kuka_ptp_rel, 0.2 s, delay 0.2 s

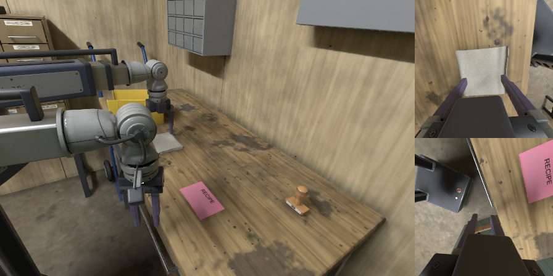R joints -36 67 67 0 -90 -72, 481 148 952, 0 0 -100, 95 32 0, 30. L joints 52 30 33 0 -90 -97, 337 534 951, 0 0 -100, -70 -71 0, 80. Torso joints 700. Camera 665 -145 1356, -17 85 -49, 97 23 6

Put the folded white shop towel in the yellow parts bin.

R: PTP_REL {A1 0.08, A2 0.2, A3 0.2, A4 0.00, A5 0.00, A6 -0.08}
SET_torso({t1 -3.5})
